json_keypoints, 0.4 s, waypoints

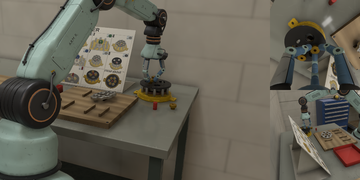R 465 -338 87, 0 0 -100, 3 100 0, 22, tips 0 -19 146, 17 10 146, -16 9 146. Base. Camera -703 -243 409, 95 -3 -31, -1 -100 6
{"arm": {"points": [464.2, -338.4, 207.2, 464.0, -359.3, 87.2, 465.2, -317.1, 87.3], "thumb": [0.0, -19.2, 146.1], "index": [16.8, 9.7, 145.6], "middle": [-16.4, 8.9, 146.3]}, "base": [0.0, 0.0, 0.000]}

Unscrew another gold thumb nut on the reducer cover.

{"arm": {"points": [464.5, -338.7, 208.2, 478.7, -358.7, 88.2, 450.6, -317.7, 88.3], "thumb": [0.0, -23.5, 146.1], "index": [20.5, 12.3, 145.9], "middle": [-20.0, 11.2, 146.5]}, "base": [-0.2, -0.1, 0.000]}
